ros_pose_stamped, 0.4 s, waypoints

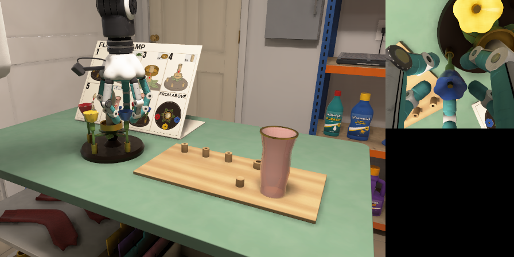R 608 97 117, 2 -1 -100, 99 -11 2, 49, tips 0 -33 147, 31 -10 147, 19 26 146, -19 26 146, -31 -10 147. Base. Camera -17 -339 338, 87 36 -33, 38 -92 1
pose: {position: {x: 0.6078, y: 0.0972, z: 0.1174}, orientation: {x: 0.745, y: 0.667, z: 0.005, w: 0.011}}
gripper: {position: 0.0493}
thumb: {thumb_x: 0.0000, thumb_y: -0.0329, thumb_z: 0.1468}
index: {index_x: 0.0312, index_y: -0.0095, index_z: 0.1466}
middle: {middle_x: 0.0192, middle_y: 0.0259, middle_z: 0.1464}
ring: {ring_x: -0.0194, ring_y: 0.0264, ring_z: 0.1464}
little: {little_x: -0.0310, little_y: -0.0100, little_z: 0.1468}
base: {forward: 0.0000, left: 0.0000, turn_left: 0.000}

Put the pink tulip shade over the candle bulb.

pose: {position: {x: 0.6078, y: 0.0960, z: 0.1321}, orientation: {x: 0.745, y: 0.667, z: 0.005, w: 0.011}}
gripper: {position: 0.0565}
thumb: {thumb_x: 0.0000, thumb_y: -0.0379, thumb_z: 0.1468}
index: {index_x: 0.0357, index_y: -0.0120, index_z: 0.1466}
middle: {middle_x: 0.0223, middle_y: 0.0305, middle_z: 0.1464}
ring: {ring_x: -0.0224, ring_y: 0.0309, ring_z: 0.1464}
little: {little_x: -0.0360, little_y: -0.0115, little_z: 0.1468}
